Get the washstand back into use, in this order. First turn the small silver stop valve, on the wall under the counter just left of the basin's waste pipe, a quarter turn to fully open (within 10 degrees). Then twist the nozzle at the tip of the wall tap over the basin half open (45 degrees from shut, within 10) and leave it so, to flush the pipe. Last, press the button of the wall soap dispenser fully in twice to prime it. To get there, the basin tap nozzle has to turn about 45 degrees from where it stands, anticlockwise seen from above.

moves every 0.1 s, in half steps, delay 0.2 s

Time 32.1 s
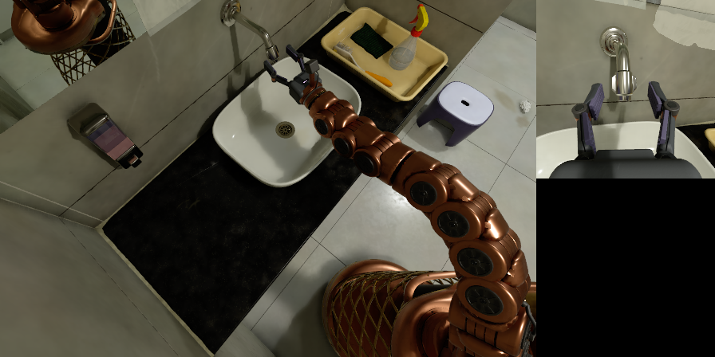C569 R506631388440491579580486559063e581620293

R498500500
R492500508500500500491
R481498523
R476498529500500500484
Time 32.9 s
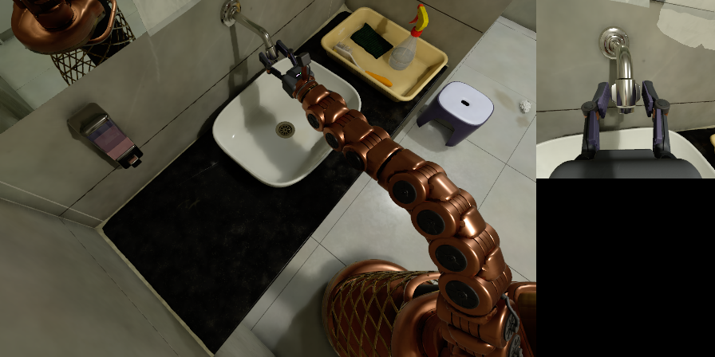C569 R501632393440492579580486559047e574623295

hold
R500498500500502502460
R500498500500502502460
R500500500500500500460
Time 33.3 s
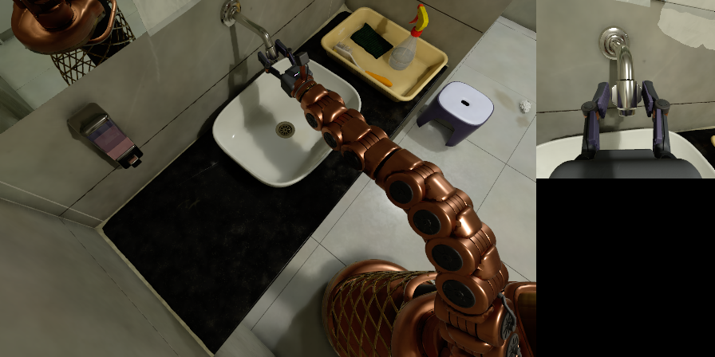C569 R501631393440491580580487559047e573624295

R502500500500500500460
R498500500500500500461
hold
R498498500498496500500
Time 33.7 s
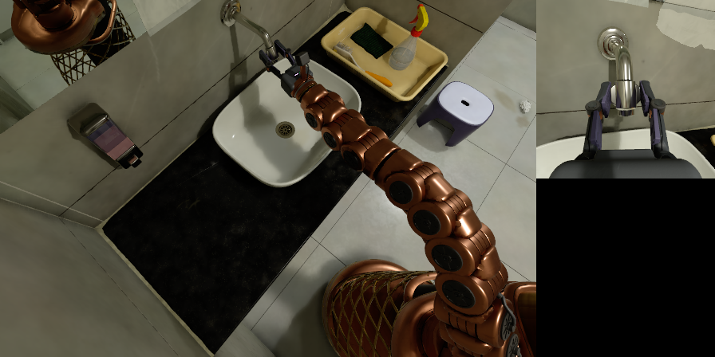C569 R501631393441491580580487558039e573624295

R498498500496488504500
R498496500492480508500
R500496500491476511500
R500496500489472511500
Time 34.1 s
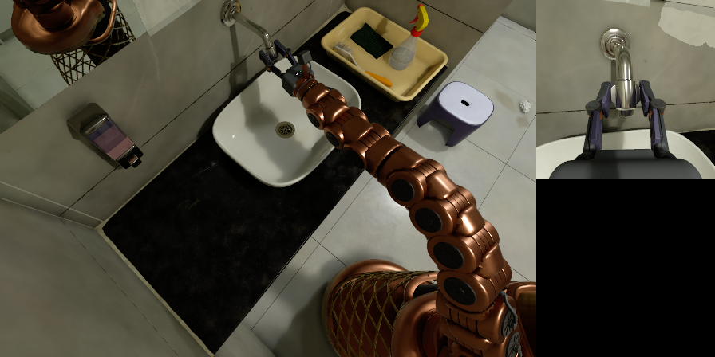C569 R501631393437491577577490563038e574623296

R498496500487470513500
R498496500487468513500
R498496500487466513500
R498496500485466513500
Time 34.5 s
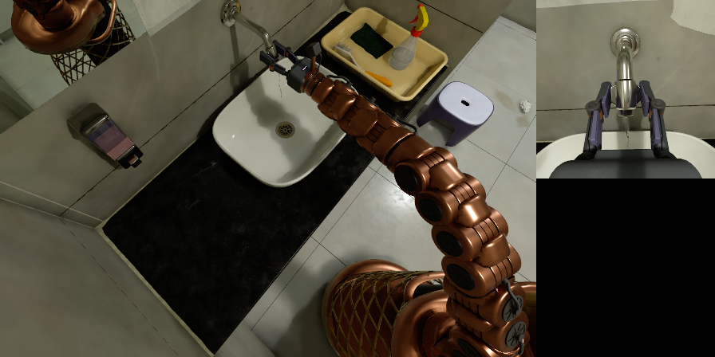C569 R501631393423492563563502577039e579623302

R500498500485468515500
R500498500485470515500
R500498500487472513500
R500498500487476511500
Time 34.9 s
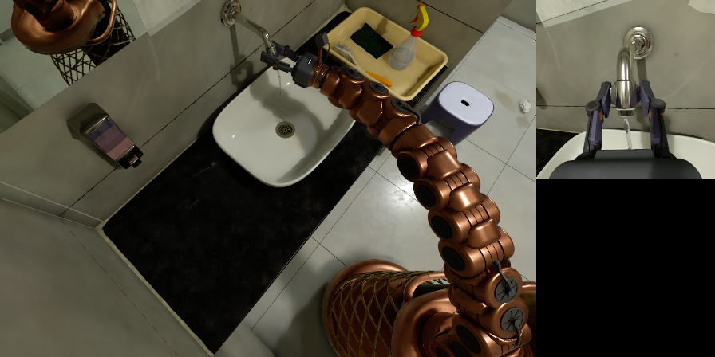C569 R500631393411490544542516589039e585629312

R500498500490482507500
R502498500492490504500
hold
hold
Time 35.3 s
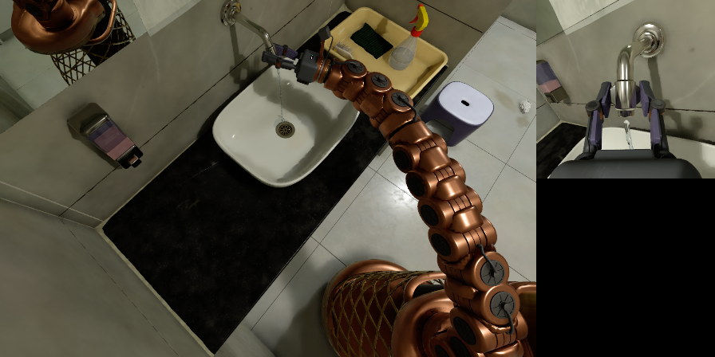C569 R500631393405487530526524593038e589640321

hold
hold
hold
hold
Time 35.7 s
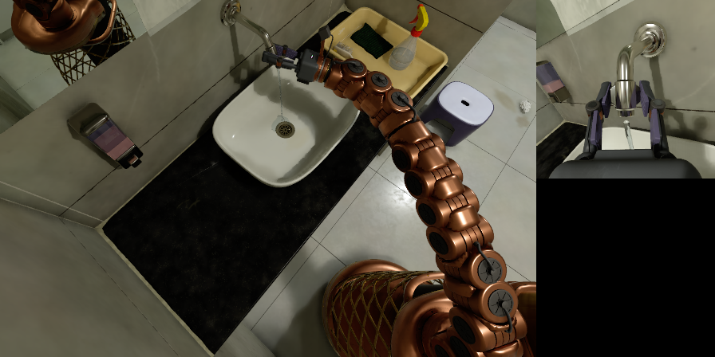C569 R500631393405487529525525594038e589641322

hold
hold
hold
hold
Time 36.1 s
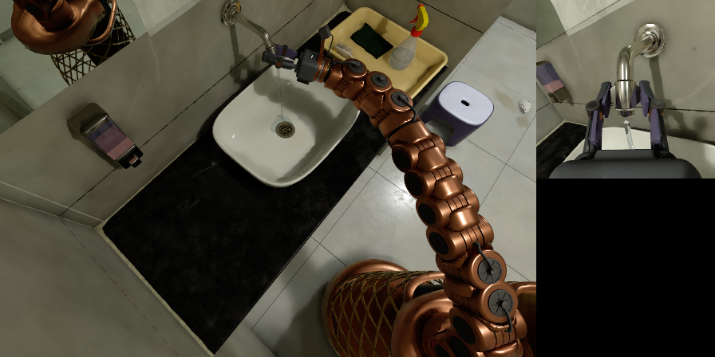C569 R500631393405487529525525594038e589641322

hold
R502500500498500500515
hold
hold
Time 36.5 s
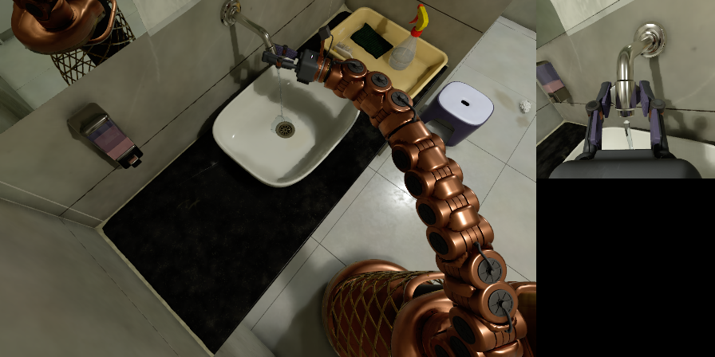C569 R500631393405487529525525594038e589641322

hold
hold
R500500500
R506500498
